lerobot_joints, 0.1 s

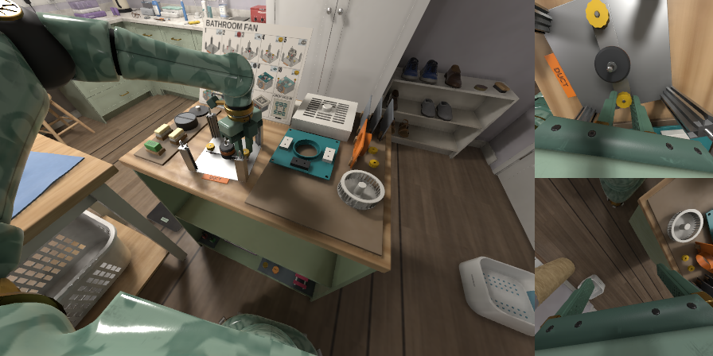R joints 150 67 -107 108 -120 141 -163, 418 -359 1114, 0 0 -100, 50 87 0, 110. L joints 122 31 -121 90 132 -84 137, 559 184 896, 0 0 -100, 88 -48 0, 25. Torso joints 235. Base. Head 14 51. Camera 185 19 1263, 61 16 -78, 25 -97 0
{"right_j1.pos": 150.0, "right_j2.pos": 67.5, "right_j3.pos": -107.4, "right_j4.pos": 108.2, "right_j5.pos": -119.6, "right_j6.pos": 141.5, "right_j7.pos": -162.8, "right_grip.pos": 100, "left_j1.pos": 122.2, "left_j2.pos": 31.1, "left_j3.pos": -120.7, "left_j4.pos": 90.3, "left_j5.pos": 131.8, "left_j6.pos": -83.7, "left_j7.pos": 137.0, "left_grip.pos": 23, "t1.pos": 234.6, "forward.pos": 0.0, "left.pos": 0.0, "turn_left.pos": 0.0, "pan.pos": 14.3, "tilt.pos": 50.8}

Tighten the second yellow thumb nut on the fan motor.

{"right_j1.pos": 150.0, "right_j2.pos": 67.4, "right_j3.pos": -107.4, "right_j4.pos": 108.1, "right_j5.pos": -119.6, "right_j6.pos": 141.5, "right_j7.pos": -162.8, "right_grip.pos": 100, "left_j1.pos": 122.1, "left_j2.pos": 31.0, "left_j3.pos": -120.7, "left_j4.pos": 90.2, "left_j5.pos": 131.7, "left_j6.pos": -83.7, "left_j7.pos": 137.0, "left_grip.pos": 20, "t1.pos": 234.6, "forward.pos": -0.1, "left.pos": 0.0, "turn_left.pos": 0.0, "pan.pos": 14.3, "tilt.pos": 50.8}
